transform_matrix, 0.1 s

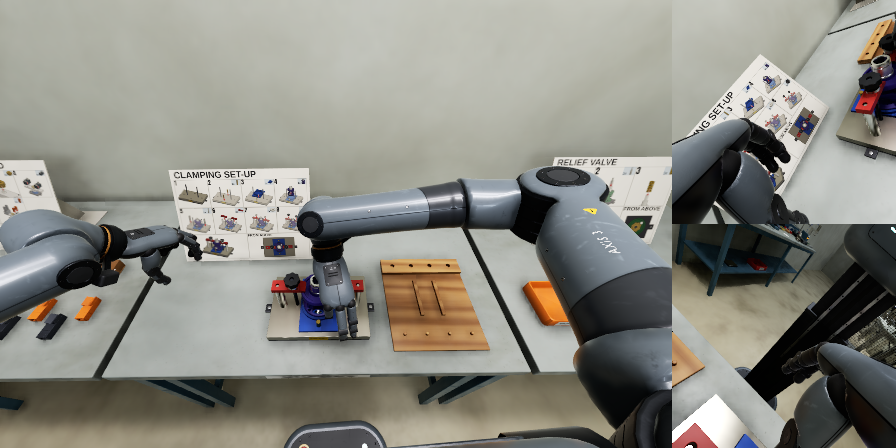R 370 -32 155, 0 -1 -100, -99 -14 0, 95, tips 13 -5 123, 29 106 123, 6 107 125, -13 40 66. L 457 322 223, 0 0 -100, -85 52 0, 57, tips 17 -10 124, 27 -84 125, 6 -84 125, -13 -40 67. Base. Head -4 47. Camera 127 -4 688, 68 -4 -73, -6 -100 0
right matrix: 0.137 -0.991 -0.003 0.370 -0.991 -0.137 -0.007 -0.032 0.006 0.004 -1.000 0.155; gripper: 0.095; thumb: 0.013 -0.005 0.123; index: 0.029 0.106 0.123; middle: 0.006 0.107 0.125; ring: -0.013 0.040 0.066
left matrix: -0.525 -0.851 0.001 0.457 -0.851 0.525 -0.001 0.322 0.001 -0.001 -1.000 0.223; gripper: 0.057; thumb: 0.017 -0.010 0.124; index: 0.027 -0.084 0.125; middle: 0.006 -0.084 0.125; ring: -0.013 -0.040 0.067
base: 0.000 0.000 0.000
head: -0.064 0.819

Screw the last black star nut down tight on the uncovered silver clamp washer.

right matrix: 0.140 -0.990 -0.002 0.390 -0.990 -0.140 -0.005 -0.030 0.005 0.003 -1.000 0.154; gripper: 0.096; thumb: 0.012 -0.012 0.121; index: 0.029 0.107 0.124
left matrix: -0.525 -0.851 -0.001 0.459 -0.851 0.525 -0.001 0.321 0.002 0.001 -1.000 0.223; thumb: 0.017 -0.009 0.124
base: 0.000 0.000 0.001
head: -0.065 0.819
